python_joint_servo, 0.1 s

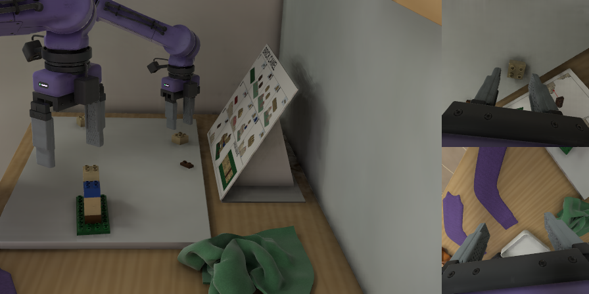R joints 159 55 35 105 88 109 -149, 454 -318 281, 0 0 -100, 56 83 0, 94. L joints 112 41 42 62 -34 -83 -13, 613 400 73, 0 0 -100, 71 70 0, 49. Torso joints 701. Base. Camera 617 -1268 662, 6 93 -37, 100 -5 5
right.servo_j([2.778, 0.965, 0.605, 1.841, 1.540, 1.903, -2.593])
right.gripper.move(0.094)
left.servo_j([1.951, 0.716, 0.725, 1.086, -0.598, -1.448, -0.232])
left.gripper.move(0.049)
torso.move(0.701)
base.move(0.000, 0.000, 0.000)

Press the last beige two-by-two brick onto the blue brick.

right.servo_j([2.777, 0.965, 0.605, 1.840, 1.540, 1.903, -2.593])
left.servo_j([1.919, 0.705, 0.723, 1.068, -0.603, -1.419, -0.241])
